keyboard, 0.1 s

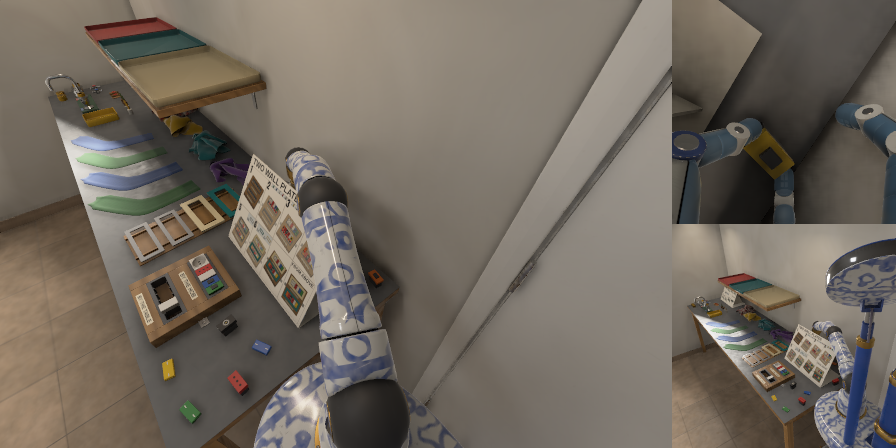R -122 705 788, -7 96 27, 72 -14 67, 64, tips 0 -30 147, 48 28 147, -30 18 147. Base. Head -39 45. Camera 743, 0 70 71, 100 0 0

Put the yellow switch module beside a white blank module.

> r3 x15
